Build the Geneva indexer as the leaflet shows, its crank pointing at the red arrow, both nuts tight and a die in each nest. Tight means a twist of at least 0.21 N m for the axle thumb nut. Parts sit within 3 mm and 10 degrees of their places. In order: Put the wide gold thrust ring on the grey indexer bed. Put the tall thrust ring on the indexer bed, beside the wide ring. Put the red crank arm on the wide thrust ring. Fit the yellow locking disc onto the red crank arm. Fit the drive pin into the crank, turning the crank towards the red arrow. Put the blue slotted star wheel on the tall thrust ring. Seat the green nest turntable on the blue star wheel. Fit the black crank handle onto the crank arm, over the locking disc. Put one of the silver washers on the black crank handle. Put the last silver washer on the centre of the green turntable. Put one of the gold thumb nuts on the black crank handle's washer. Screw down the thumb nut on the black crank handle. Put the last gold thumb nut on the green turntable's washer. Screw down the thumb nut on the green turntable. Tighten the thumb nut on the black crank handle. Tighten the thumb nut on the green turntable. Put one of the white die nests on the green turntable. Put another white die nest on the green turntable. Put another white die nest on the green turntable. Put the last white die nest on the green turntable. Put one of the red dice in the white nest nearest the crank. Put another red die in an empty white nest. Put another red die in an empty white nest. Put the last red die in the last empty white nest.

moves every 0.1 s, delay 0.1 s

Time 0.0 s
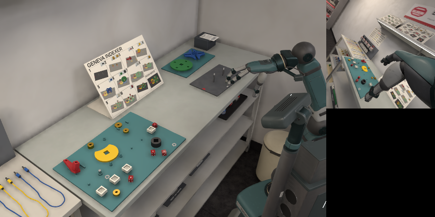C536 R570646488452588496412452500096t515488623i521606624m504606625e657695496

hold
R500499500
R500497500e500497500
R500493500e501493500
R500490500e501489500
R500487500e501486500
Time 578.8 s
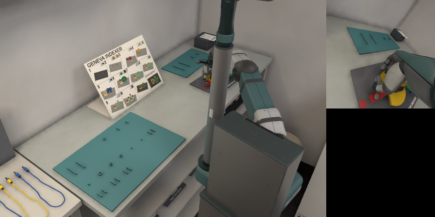C536 R557723635482598501509501600013t517527606i518566607m506543574e580648520

hold
hold
hold
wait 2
R501488499500501501500
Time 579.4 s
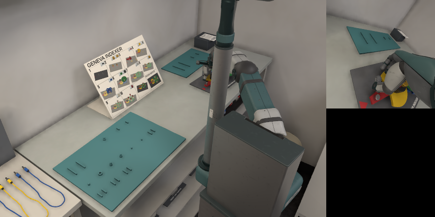C536 R557724635482598501509500600013t517527606i518566607m506543574e580649521

R504477499500502501500
R512468498501506503500
R520468496502510506500
R526476495502512507500
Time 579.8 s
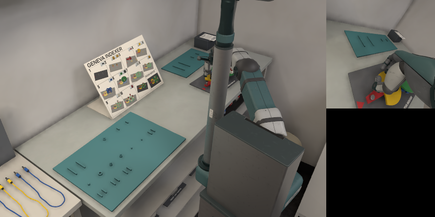C536 R559716635480598503513500599013t517527606i518566607m506543574e582645519

R528488494502513508500
R529497495502514509500
R529499495502514509500
R524500495502511507500
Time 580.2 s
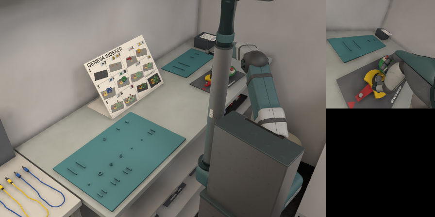C536 R570710633470595511532499595013t517527606i518566607m506543574e587635514

R518501496502508505500
R511502498501505503500
R507502499500503502500
hold
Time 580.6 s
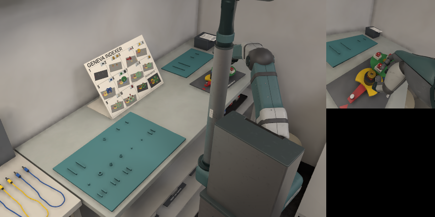C536 R577710631464591518544500590013t517527606i518566607m506543574e590631512

hold
hold
R502501500 B495500501
B483500500
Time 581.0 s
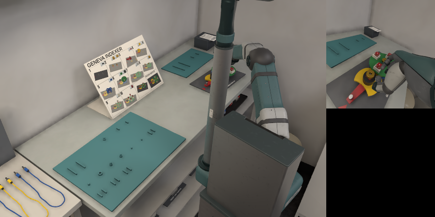C536 R578710631463591518545500589013t517527606i518566607m506543574e590631512

B467500499
B455500499
R499498498 B452500499
B457500498
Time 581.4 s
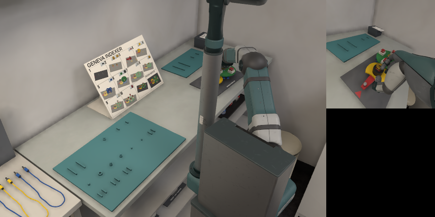C536 R567710621463591518545500589013t517527606i518566607m506543574e581631504

B470500498
hold
hold
hold
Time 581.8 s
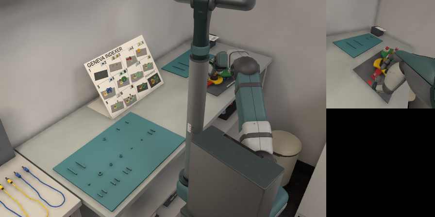C536 R561710614464591519545500589013t517527606i518566607m506543574e572631495

hold
hold
hold
R502501501
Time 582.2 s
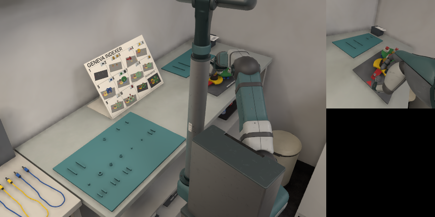C536 R561710614464591518545500589013t517527606i518566607m506543574e572631495

R510504504500502500500
R522508508500504501500
R534513513501506501500
R542516517501508502500
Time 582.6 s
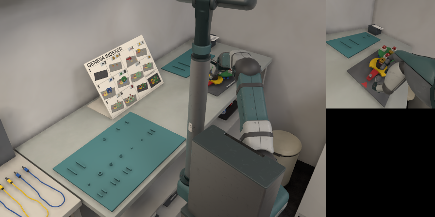C536 R567712617464591520549500587013t517527606i518566607m506543574e574633497

R546518518501509502500
R545518517501508501500
R535516513501506501500
R522514508
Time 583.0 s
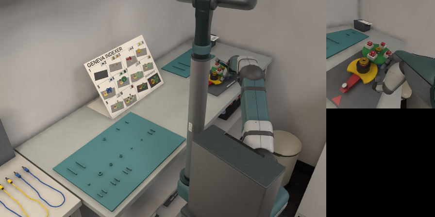C536 R585720624464590525558501581013t517527606i518566607m506543574e581644502

R511511503501502500500
R504506501
R501503500
hold
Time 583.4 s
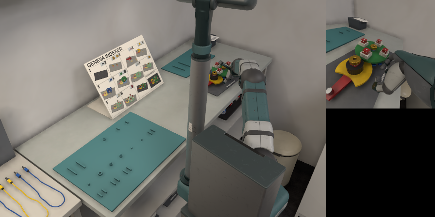C536 R589724626464590526560501580013t517527606i518566607m506543574e583649504

hold
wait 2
R503504496
R506509493
R505511495500501500500
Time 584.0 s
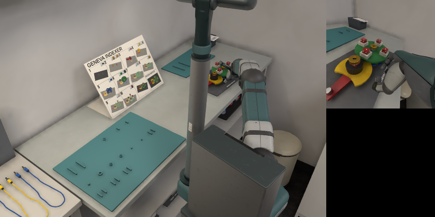C536 R589725625465590526560500580013t517527606i518566607m506543574e583649504

R502511498
R500509499
R500505500
hold
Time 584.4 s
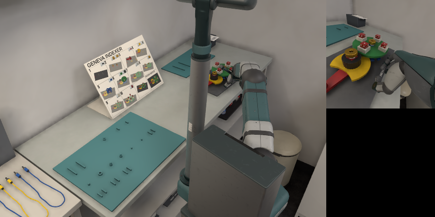C536 R590729624465590526561501579013t517527606i518566607m506543574e584649504

hold
Rt500505500i500495500
hold
hold
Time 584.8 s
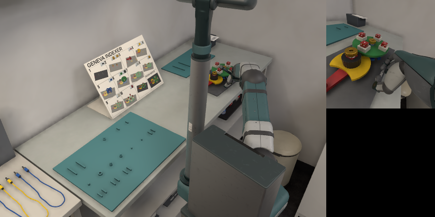C536 R590729624465590527561501579009t517530606i518564608m506543574e584650504

Ri501495500
Rt500501500
Rt500502500i500495500
Rt500503500i500495500
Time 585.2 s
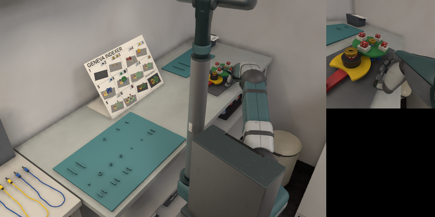C536 R590729624465590527561501579003t517533606i519559608m506543574e584650504

Rt500503500i500495500
Rt501503500i501495500
Rt500503500i500496500
Rt500503500i500497500
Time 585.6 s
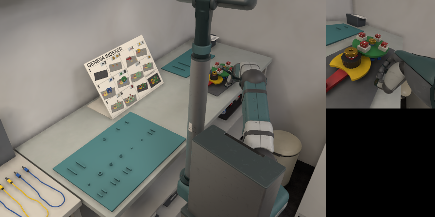C536 R590729624465590527561501579000t518536607i519553608m506543574e584650504

Rt500503500
Rt500504500
Rt500505500
Rt500501499i500498499
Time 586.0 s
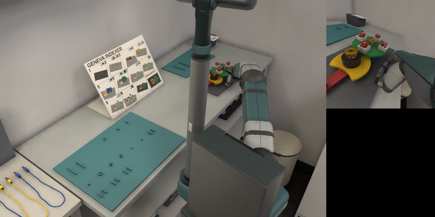C536 R590729624465590527561501579000t517539607i519552608m506543574e584650504

Rt501502498i501497498m500500498
Rm500500497
R500498500
R500491499t500499499i500501499m500500499
R500481499t500493501i499508500m500500501
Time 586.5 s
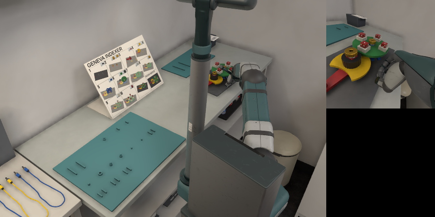C536 R590729624465590526561501579000t518540606i520551608m506543572e584650504

R501469500t500490502i498513500m500500502
R501462500t500495500i499507500m500500502
R502458497499498498500t499487500i498514500
R503457494497495496500t498482504i497521507
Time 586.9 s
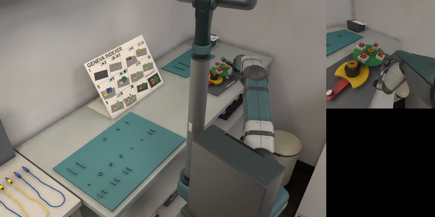C536 R591716624465590527561500579006t518532607i518562608m506543574e584644502

R506459490495492492500t497482508i498518507
R508462487493489490500t497487507i499512506
R510465485493487489500i499505503
R510467485493487489500t498496502
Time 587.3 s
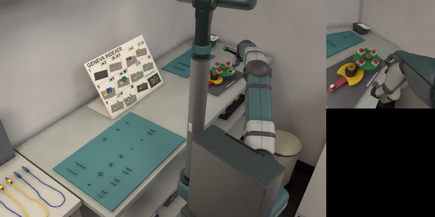C536 R594699619473595516550500587036t515512614i516582615m506543574e584637498

R508475487494489491500
R505482490495491493500t501499500
R503489494497494496500
R502492497498497498500
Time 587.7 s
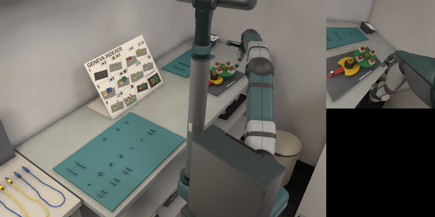C536 R597689614484599505536501593039t514509615i515584617m506543574e585633495

hold
hold
hold
hold
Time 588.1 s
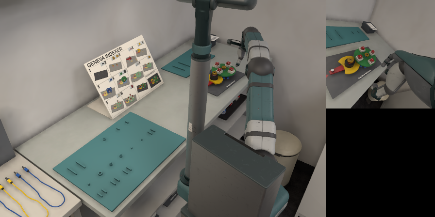C536 R597688613485599503535502594040t515509615i515584617m506543574e585633495

hold
hold
hold
hold
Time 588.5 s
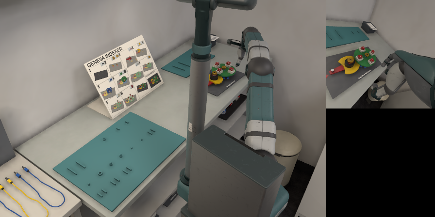C536 R597688613485599503535502594040t515509615i515584617m506543574e585633495

hold
hold
hold
hold
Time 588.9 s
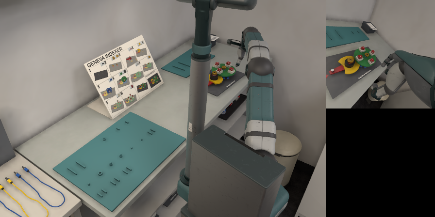C536 R597688613485599503535502594040t515509615i515584617m506543574e585633495

done
